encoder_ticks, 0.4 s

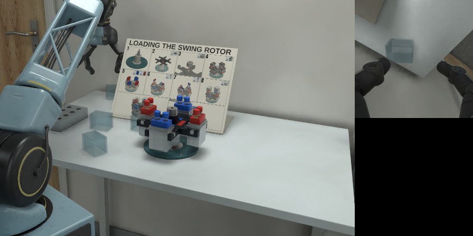R joints -26 52 32 53 -26 76 -92, 742 566 131, 6 5 -100, -80 60 -2, 78, tips 0 -52 176, 30 125 157, 0 50 178, -30 125 157. Torso joints 322. Base. Camera -213 -663 514, 70 61 -36, 67 -74 3
1752,2637,2414,2650,1750,2917,1007,78,0,-52,176,30,125,157,0,50,178,-30,125,157,322,0,0,2048

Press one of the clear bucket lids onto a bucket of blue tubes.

1751,2684,2408,2592,1741,2917,970,78,0,-52,176,30,124,157,0,50,178,-30,125,157,322,0,0,2048
